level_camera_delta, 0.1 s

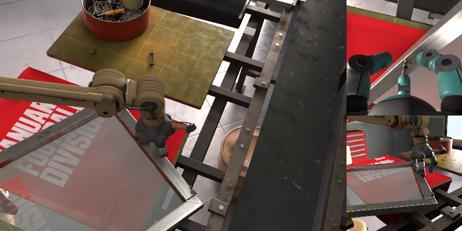R 11 942 578, 11 99 0, -64 7 -77, 43, tips 0 -31 120, 28 16 119, -28 16 120. Camera 1001, 5 81 58, 100 -6 0

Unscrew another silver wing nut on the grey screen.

R500501499500500500482t500510500i491495500m510494500
